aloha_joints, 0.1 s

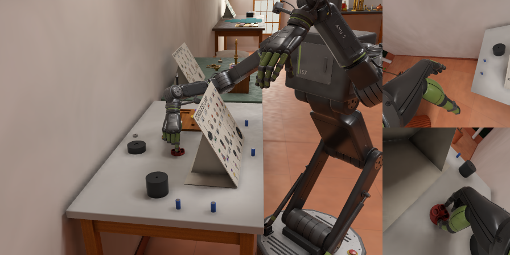R joints 37 41 -27 71 75 -70 -49, 550 -306 34, 0 0 -100, 61 80 0, 24, tips 15 20 125, 15 74 126, 6 43 74, -10 41 66, -21 39 59. L joints 87 30 -36 89 51 -115 33, 549 215 436, 0 0 -100, -100 0 0, 96, tips 15 12 123, 21 -106 124, 4 -106 125, -13 -107 122, -28 -104 102. Torso joints 423. Base. Camera 1270 868 708, -52 -76 -40, -82 57 -3
[1.513, 0.519, -0.623, 1.554, 0.892, -2.007, 0.582, 1.00, 0.015, 0.012, 0.123, 0.021, -0.106, 0.124, 0.004, -0.106, 0.125, -0.013, -0.107, 0.122, -0.028, -0.104, 0.102, 0.653, 0.711, -0.478, 1.245, 1.316, -1.219, -0.862, 0.25, 0.015, 0.020, 0.125, 0.015, 0.074, 0.126, 0.006, 0.043, 0.074, -0.010, 0.041, 0.066, -0.021, 0.039, 0.059, 0.423, 0.000, 0.000, 0.000]

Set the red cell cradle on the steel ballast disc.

[1.513, 0.519, -0.623, 1.555, 0.892, -2.007, 0.582, 1.00, 0.015, 0.012, 0.123, 0.021, -0.106, 0.124, 0.004, -0.106, 0.125, -0.013, -0.107, 0.122, -0.028, -0.104, 0.102, 0.653, 0.711, -0.478, 1.246, 1.316, -1.220, -0.861, 0.17, 0.015, 0.024, 0.125, 0.015, 0.069, 0.125, 0.006, 0.044, 0.074, -0.010, 0.040, 0.066, -0.020, 0.039, 0.060, 0.423, 0.000, 0.000, 0.000]
